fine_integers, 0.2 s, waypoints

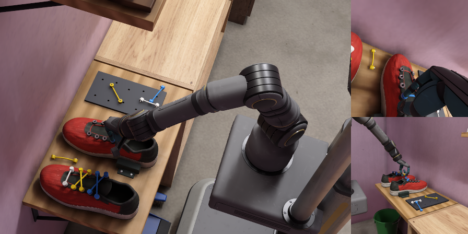R 475 123 107, -5 4 -100, 82 -57 -6, 4, tips 13 26 104, 13 49 104, 6 37 62. Base. Camera 217 901 1515, 7 -54 -84, -95 -30 11
47522,12255,10678,-27326,-14288,367,436,1256,2591,10425,1344,4878,10404,558,3696,6208,0,0,0

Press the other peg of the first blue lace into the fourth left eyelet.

47369,12129,10054,-27316,-14239,483,1079,1243,2597,10415,1144,6278,10708,522,3624,6207,8,-14,-4
